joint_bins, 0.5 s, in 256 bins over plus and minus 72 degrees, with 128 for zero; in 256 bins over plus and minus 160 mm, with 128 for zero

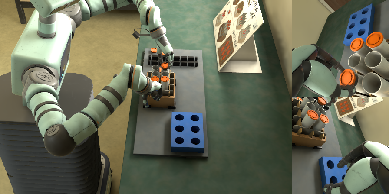R joints 78 87 -43 120 120 -77 33, 483 -214 174, 0 0 -100, 71 70 0, 23, tips 13 15 105, 12 64 105, 5 37 62. L joints 94 56 -60 111 98 -78 57, 521 38 144, 3 -2 -100, -71 70 -4, 17, tips 13 -18 104, 13 -59 105, 5 -37 57. Torso joints 172. Base. Camera 544 -1227 1146, -6 73 -68, 100 7 -2

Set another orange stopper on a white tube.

128 128 128 128 128 128 128 73 128 128 128 128 128 128 128 128 128 126 128 128 129 126 129 128 8 128 128 128 128 128 128 128 128 128 128 128 128 128
